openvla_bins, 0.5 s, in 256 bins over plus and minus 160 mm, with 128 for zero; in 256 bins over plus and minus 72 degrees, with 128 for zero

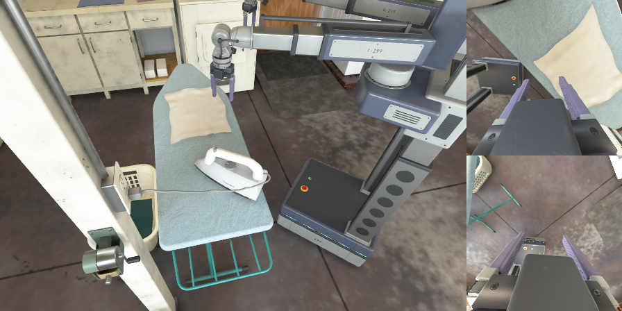R 88 -695 1496, -1 68 74, 53 -62 58, 80. L -41 -238 1075, -1 67 74, -93 -27 24, 61. Camera 1691, 1 -68 -74

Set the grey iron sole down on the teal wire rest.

128 128 128 128 128 128 255 142 197 65 129 85 81 195
